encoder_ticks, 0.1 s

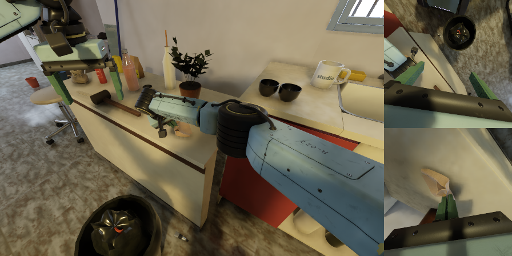R joints 78 -8 -88 38 45 -82 43, 642 -43 797, 44 -36 -82, -5 91 -42, 2. L joints 100 28 -75 82 -84 110 -124, 492 152 1032, 0 0 -100, 0 100 0, 110. Torso joints 178. Camera 104 -17 1220, 75 -15 -64, -20 -98 0
2934,1955,1045,2482,2559,1116,2538,2,3181,2368,1196,2980,1092,3305,637,110,178

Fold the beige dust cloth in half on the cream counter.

2934,1957,1045,2485,2559,1119,2533,5,3181,2368,1196,2980,1092,3305,637,110,178
